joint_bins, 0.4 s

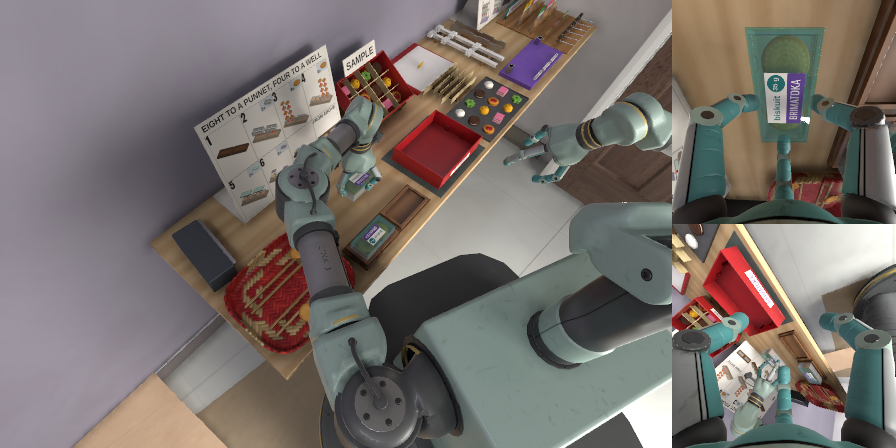R joints 106 94 -94 132 -118 87 53, 389 -401 204, 45 15 -88, -72 65 -25, 89, tips 0 -53 147, 45 26 147, -46 26 146. L joints 85 -2 -97 54 -120 98 -99, 583 -44 53, 0 0 -100, -57 -82 0, 61, tips 0 39 146, 33 -19 146, -32 -19 146. Torso joints 296. Base. Camera 31 299 873, 47 -25 -85, -41 -91 5

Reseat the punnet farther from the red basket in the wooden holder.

128 128 128 128 128 128 128 161 128 128 128 128 128 128 128 128 128 126 130 127 123 129 125 122 83 128 128 128 128 128 128 128 128 128 128 128 128 128
